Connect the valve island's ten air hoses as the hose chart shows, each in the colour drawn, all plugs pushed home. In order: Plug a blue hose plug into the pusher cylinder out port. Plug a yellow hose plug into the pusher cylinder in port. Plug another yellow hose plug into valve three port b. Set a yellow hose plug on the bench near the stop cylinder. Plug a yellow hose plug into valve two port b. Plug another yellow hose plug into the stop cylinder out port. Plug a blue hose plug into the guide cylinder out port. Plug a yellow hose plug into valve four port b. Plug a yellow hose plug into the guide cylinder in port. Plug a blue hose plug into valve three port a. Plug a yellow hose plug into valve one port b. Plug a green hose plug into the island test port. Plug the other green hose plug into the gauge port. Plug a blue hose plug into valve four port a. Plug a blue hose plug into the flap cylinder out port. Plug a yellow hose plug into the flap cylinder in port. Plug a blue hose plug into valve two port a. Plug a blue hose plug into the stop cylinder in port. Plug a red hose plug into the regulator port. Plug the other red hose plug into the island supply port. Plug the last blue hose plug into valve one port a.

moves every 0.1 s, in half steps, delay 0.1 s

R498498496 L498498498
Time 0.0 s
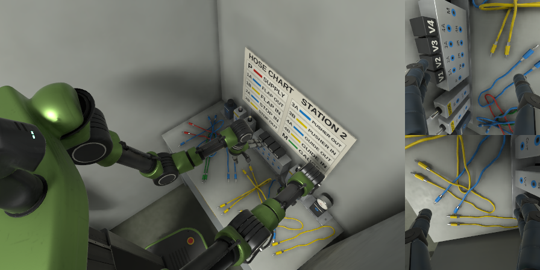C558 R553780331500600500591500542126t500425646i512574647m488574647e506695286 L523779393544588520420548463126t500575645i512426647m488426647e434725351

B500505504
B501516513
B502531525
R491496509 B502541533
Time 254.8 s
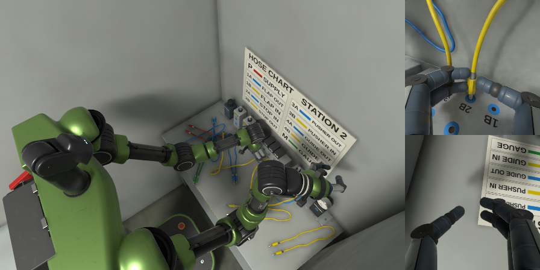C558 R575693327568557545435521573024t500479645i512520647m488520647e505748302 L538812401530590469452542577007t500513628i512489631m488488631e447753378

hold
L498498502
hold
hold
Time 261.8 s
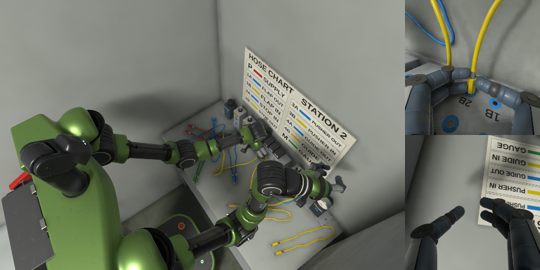C558 R574693327569557545435521573024t500479645i512520647m488520647e505748302 L541812403530590470451542577005t500511627i512490630m488488630e450749380

hold
hold
hold
L498498502
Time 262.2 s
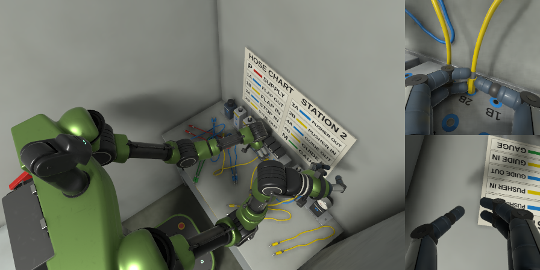C558 R574693327569557545435521573024t500479645i512520647m488520647e505748302 L541812404530590470451542577005t500511627i512490630m488488630e451748380

L494498499t500487491m500513493
Lt500491494i500508495m500510495
Lt500499499i500501498m500502498
Lt500505502i500496500m500497500
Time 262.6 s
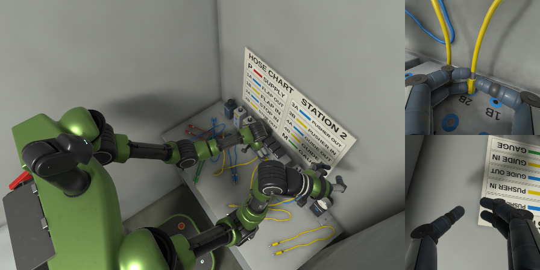C558 R575693327568557545435521573024t500479645i512520647m488520647e505748302 L541812404531590470451542577005t500511627i512490630m488488631e450749380

Lt500505502i500495500m500497500
Lt500505502i500495500m500497500
Li500497500
L496498497t500501501i500499501
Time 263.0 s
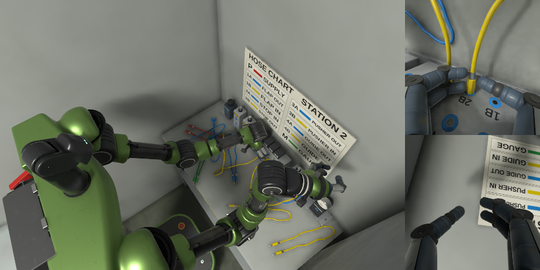C558 R574693327569557545435521573024t500479645i512520647m488520647e505748302 L541812404530590470451542577015t500517629i512485630m488485631e450749380

L493498495t500496500i500504500m500504500
L491498495t500495500i500505500m500505500
L494498499t500495500i500505500m500505500
Li500505500m500500499
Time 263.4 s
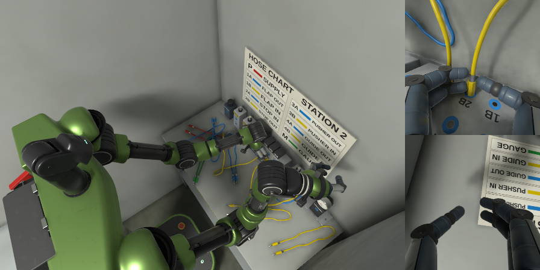C558 R575693327568557545435521573024t500479645i512520647m488520647e505748302 L540812403530590470451542577010t500514630i512488630m488487631e449750379

Lt500500499i500505500m500499499
Lt500496497i500502498m500504498
Lt500489493i500507496m500509496
Lt500484489i500511493m500514494
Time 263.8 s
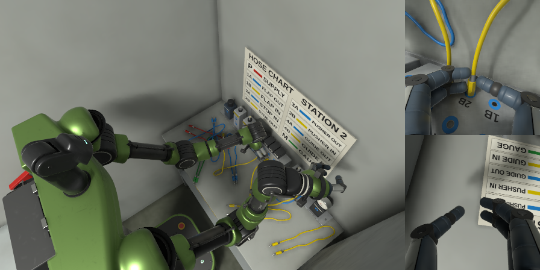C558 R574693327569557545435521573024t500479645i512520647m488520647e505748302 L540812403530590470451542577008t500513629i512490631m488487630e449750379

Lt500483488i500512493m500514493
hold
Li500512493
L500498500
L502498502
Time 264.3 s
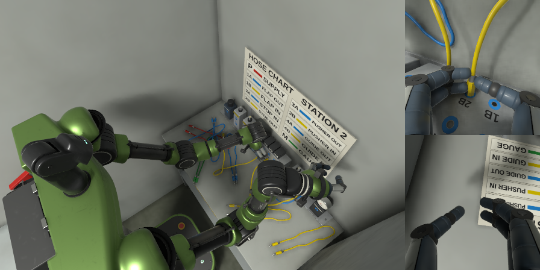C558 R574693327568557545435521573024t500479645i512520647m488520647e505748302 L540812403530590470451542577005t500511628i512490630m488488630e449750379

L502496504
L504496503
L507496505
hold
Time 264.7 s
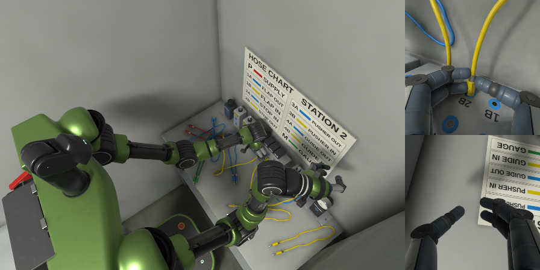C558 R574693327569557545435521573024t500479645i512520647m488520647e505748302 L540812403530590470451542577005t500511628i512490630m488488630e450750379

L507496505
hold
L505496505
hold
hold
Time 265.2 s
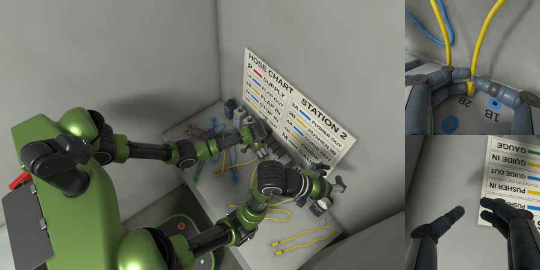C558 R574693327569557545435521573024t500479645i512520647m488520647e505748302 L541812403530590470451542577005t500511628i512490630m488488630e450749380

L502496502
L498494500
L496496499
L496496499
L496496497
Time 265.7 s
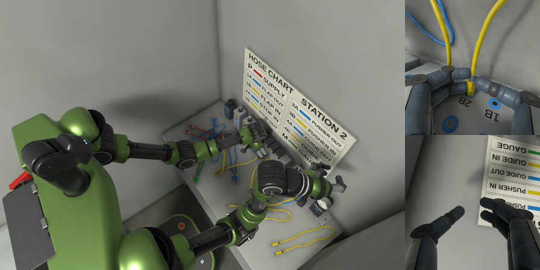C558 R575693327568557545435521573024t500479645i512520647m488520647e505748302 L540812403530590470451542577005t500511628i512490630m488488630e449750379

hold
L496496499
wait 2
Lt500487491i500510493m500512493
Lt500494496i500504497m500506497
Lt500503500i500496499m500498499
Lt500507501i500494500m500496500
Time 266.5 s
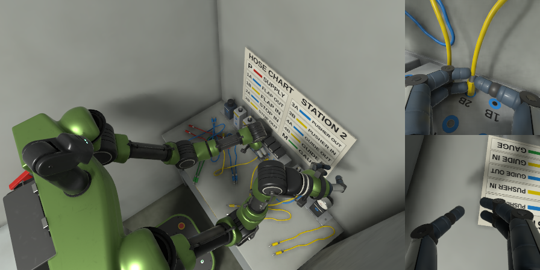C558 R575693327568557545435521573024t500479645i512520647m488520647e505748302 L540812403530590470451542577005t500511628i512490630m488488630e449750379

Lt500507502i500494501m500496500
L498498500i500496501
Lt500502501
Lt500499500
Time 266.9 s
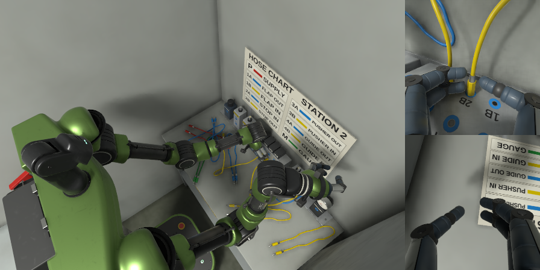C558 R574693327569557545435521573024t500479645i512520647m488520647e505748302 L540812403530590470451542577017t500518629i512484631m488484630e449750379

Lt500499500
hold
hold
L488488500500500498500
L480476500501500496500
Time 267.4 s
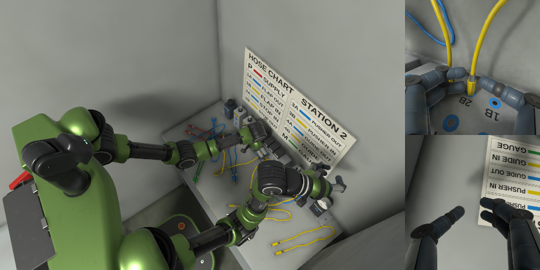C558 R574693327568557545435521573024t500479645i512520647m488520647e505748302 L540812403530590470451542577017t500518630i512483631m488483631e449750379

L474468501503500496500
L478468503503500496500
L484478502
hold
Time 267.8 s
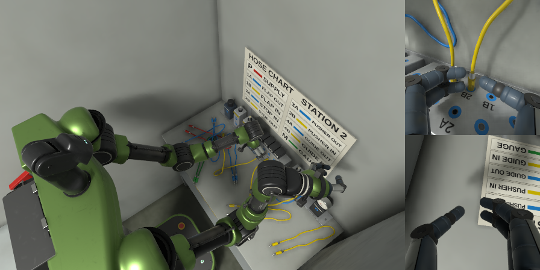C558 R574693327568557545435521573024t500479645i512520647m488520647e505748302 L537807403533590471452542577017t500518630i512483631m488483631e445755378

hold
hold
hold
L498496498
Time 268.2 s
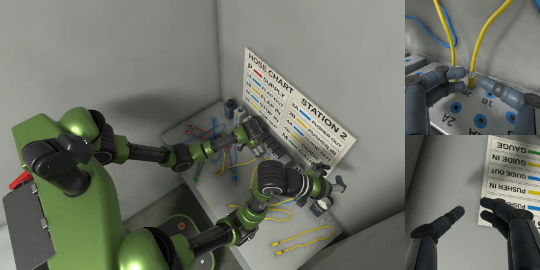C558 R575693327568557545435521573024t500479645i512520647m488520647e505748302 L536806404533590471452542577017t500518630i512483631m488483631e444755378

R496488500e500490502 L498488498e504488501
R496474500e500476502 L498474500e504474501
R498456500e502460502 L498458500e504458501
R498444498e504446503 L498442500e504450501
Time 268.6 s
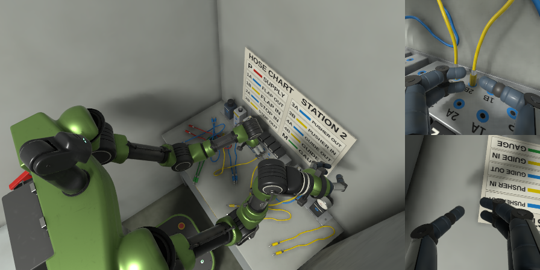C558 R574691327568557545435521573024t500479645i512520647m488520647e505746303 L536803404533590471452542577017t500518630i512483631m488483631e444754378

R496440499e504444503 L498440498e504448501
R496444499e502446504 L498444498e504448501
R496450500e500452502 L498450500e504448501
R498452500e500452500 L498452500e502450502
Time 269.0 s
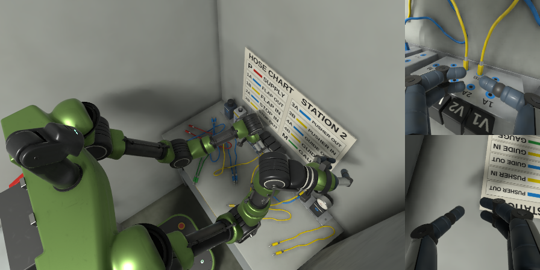C558 R574679327569557545435521573024t500479645i512520647m488520647e506734303 L536792404533590471452542577017t500518630i512483631m488483631e444743378

R498454500e498454500 L498454500e502450502
R498452498e498454500 L496452500e502450502
R496458499e496458497 L496458500e502450502
R496470499e491470495 L496470499e502456502
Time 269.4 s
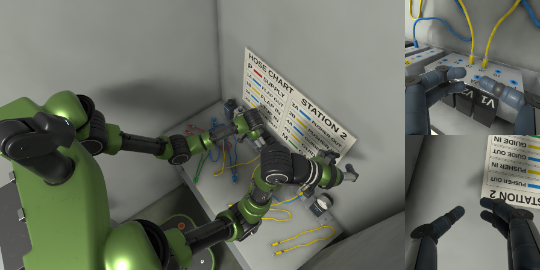C558 R575672327569557545435521573024t500479645i512520647m488520647e506728303 L536785404533590471452542577017t500518630i512483631m488483631e444737378

L498486498
hold
hold
hold
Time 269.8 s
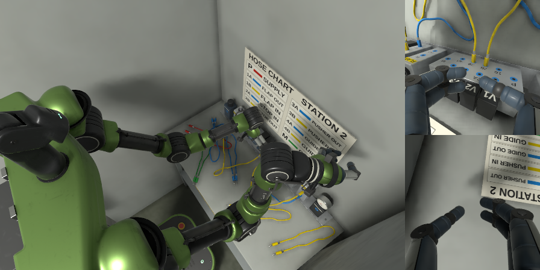C558 R574670327569557545435521573024t500479645i512520647m488520647e505724302 L536782404533590471452542577017t500518630i512483631m488483631e444731378

hold
hold
L485502506502496504500t500501500
L469508514507490509500t500502500i500498500m500498500
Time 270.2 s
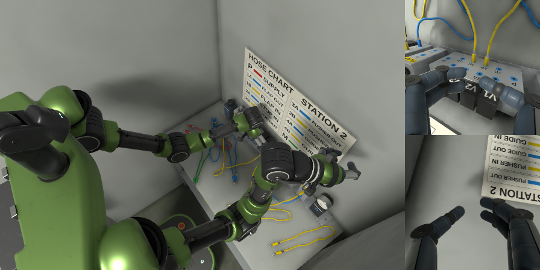C558 R575670327568557545435521573024t500479645i512520647m488520647e505724302 L536782404533590472452542577017t500518630i512483631m488483631e444732378

L449516525510482517500
L432522533513474521500t500503500i500497500m500497500
L422530540513470525500
L421534544511468527500t500502500i500498500m500498500
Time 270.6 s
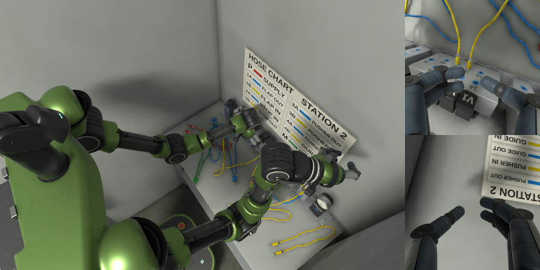C558 R574670327568557545435521573024t500479645i512520647m488520647e505724302 L525786410525595483437530572023t500521630i512481631m488481631e441735378

L421538548509468527500
L420542552507466525500t500501500i500498500m500498500
L422546554505464524500t500501500m500499500
L424550556505462522500t500501500m500499500
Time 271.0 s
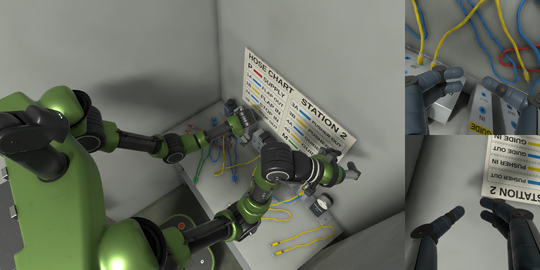C558 R574670327568557545435521573024t500479645i512520647m488520647e505724302 L513793418514599491421517560026t500522630i512479631m488479631e439735379

L427552558503462522500t500501500m500499500
L431552557500464520500
L440548552500466516500
L451540542500470512500
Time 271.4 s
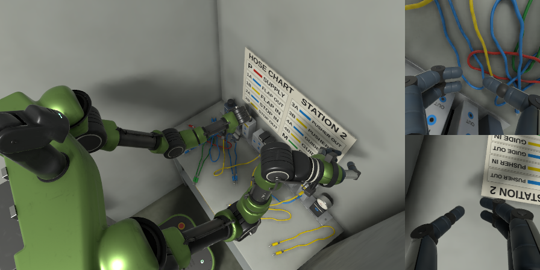C558 R574669327569557545435521573024t500479645i512520647m488520647e505724302 L500803429502600494408505540027t500523630i512478631m488478631e438734385

L462528531499478508500
L470518522499484504500
L483510512500492502500
hold
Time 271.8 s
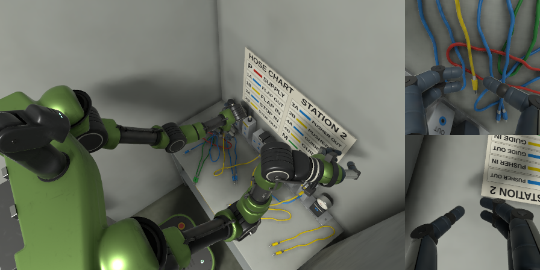C558 R574670327569557545435521573024t500479645i512520647m488520647e505724302 L493809435498600493404500527028t500523630i512478631m488478631e439731390

hold
L498498498
hold
Lt500495500i500504500m500504500
L497502494500494498500t500498499i500502499m500502499
L499506488500488496500t500495498i500503499m500503499
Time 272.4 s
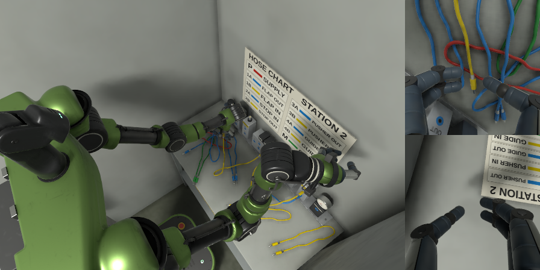C558 R574670327569557545435521573024t500479645i512520647m488520647e505724302 L493809435498600493403500526026t500522630i512479631m488478631e439731391

L500512482501482494500t500499500i500501500m500501500
L500516480501478492500t500497499i500502500m500502500
L499522478501476492500t500500501
L500526480501478492500t500498500
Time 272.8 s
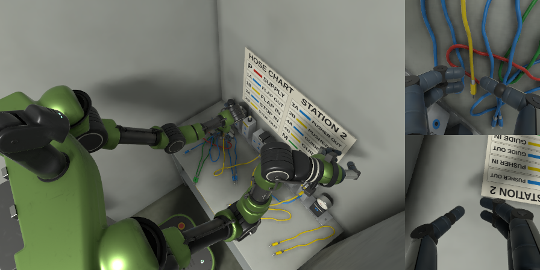C558 R574670327569557545435521573024t500479645i512520647m488520647e505724302 L493811433502600494401503517020t500519629i512481630m488481630e438733390

L500528486499484494500t500499501i500502501m500502501
L499528492500490496500t500498499i500501500m500501500
L498526496t500499500i500502500m500502500
L496522497i500501500
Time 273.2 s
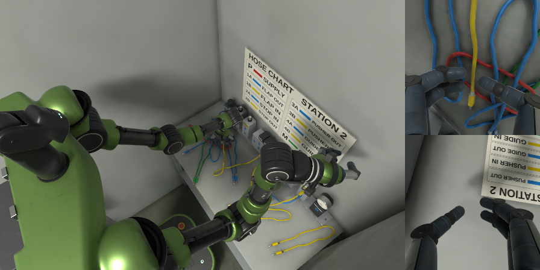C558 R574669327569557545435521573024t500479645i512520647m488520647e505724302 L494816430507600494400507506017t500517629i512483631m488483631e437733389

L498516496t500500501
L498512496
hold
Lm500500501
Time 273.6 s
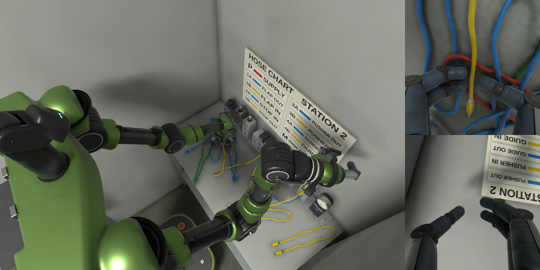C558 R574669327569557545435521573024t500479645i512520647m488520647e505724302 L494820430507600494400507505015t500517630i512484631m488485630e438732390

hold
Lt500495500i500505500m500503502
hold
Lt500495500i500505500m500504501
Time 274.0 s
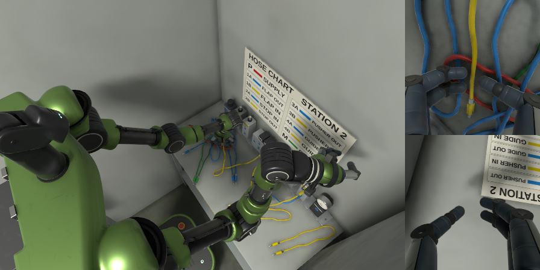C558 R574669327569557545435521573024t500479645i512520647m488520647e505724302 L494820430507600495400508505013t500516630i512485631m488485629e438732390

Lt500495500i500505500m500504501
Lt500495500i500505500m500504501
Lt500495500i500505500m500504501
Lt500494499i500506499m500504500
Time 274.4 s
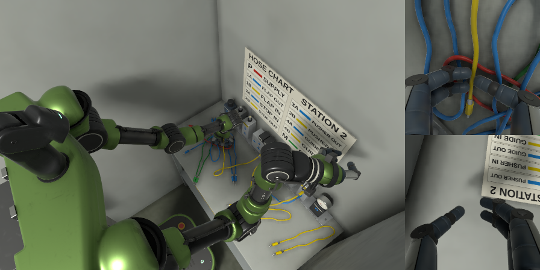C558 R574670327569557545435521573024t500479645i512520647m488520647e505724302 L494820429507600495400507505003t500510630i512490631m488489630e438732390

Lt500499499i500507499m500500501
Lt500495496i500504497m500502499
Lt500492495i500506496m500504498
Lt500490493i500507495m500506497
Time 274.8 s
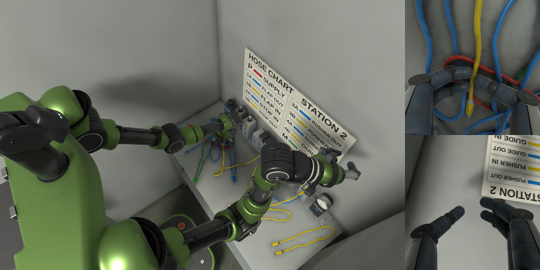C558 R574669327569557545435521573024t500479645i512520647m488520647e505724302 L494820429507600495400507505002t500510631i512492632m488490630e438732390

Lt500490494
hold
hold
hold
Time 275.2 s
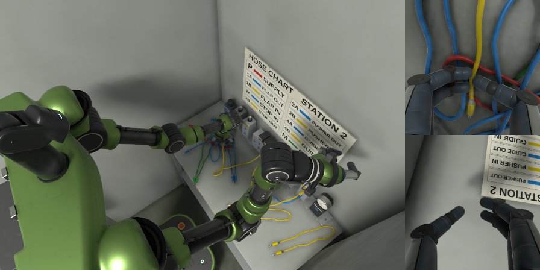C558 R574670327569557545435521573024t500479645i512520647m488520647e505724302 L494820429507600494400507505000t500508630i512492631m488490630e438732390

L496498499500504500500
L496494499500510500500
L496490497500516500500
L496486499502522500500
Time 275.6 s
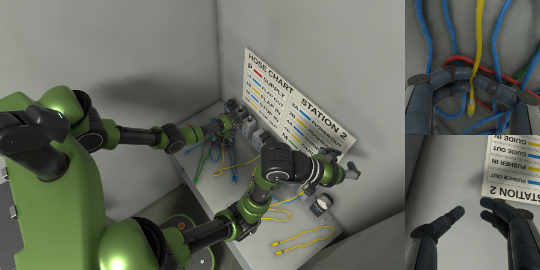C558 R574670327569557545435521573024t500479645i512520647m488520647e505724302 L494820429507600494401507507000t500508630i512492631m488491630e438733389

L496482499504524500500
L496480500504526500500
L494482501506522499500
L494484503506520499500
